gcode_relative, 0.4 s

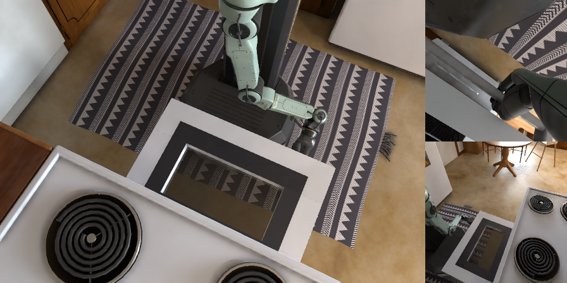R 237 341 320, 93 0 37, 37 0 -93, 0, tips 20 57 143, 27 67 150, 5 58 146, -16 64 143. Camera 828 263 1755, -35 -17 -92, -43 90 0

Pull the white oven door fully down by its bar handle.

G91 G1 X0.0 Y-0.4 Z-9.1 A0.2 B-0.3 C0.2 S0.0
